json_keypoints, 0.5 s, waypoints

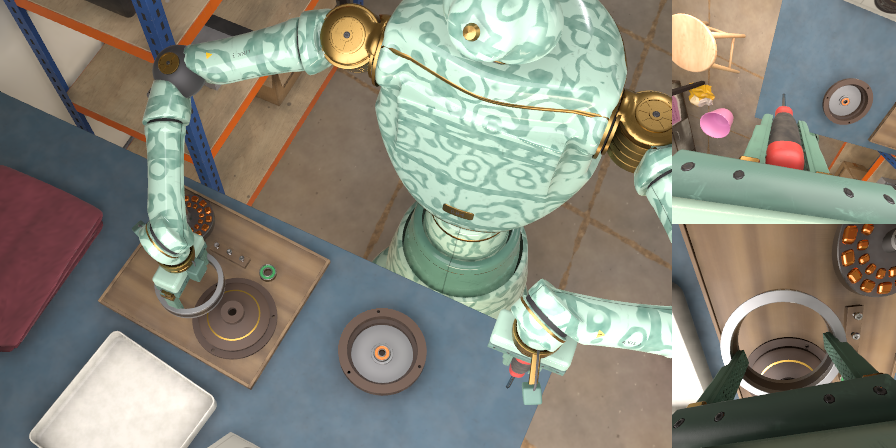R 441 -428 78, 0 -1 -100, -100 0 0, 93. L 432 185 322, 0 0 -100, 0 -100 0, 29. Base. Camera 855 114 1545, -39 -20 -90, -40 92 -4
{"right": {"points": [441.3, -426.7, 198.1, 497.7, -427.5, 78.1, 384.8, -427.5, 78.2]}, "left": {"points": [432.4, 184.7, 442.1, 432.0, 160.6, 322.0, 432.1, 209.4, 322.1]}, "base": [0.0, 0.0, 0.000]}

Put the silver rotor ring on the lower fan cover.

{"right": {"points": [431.8, -295.3, 203.8, 491.9, -295.3, 83.7, 371.1, -295.6, 84.0]}, "left": {"points": [431.8, 185.2, 442.6, 431.6, 165.8, 322.6, 431.7, 204.5, 322.6]}, "base": [0.2, 0.0, 0.000]}
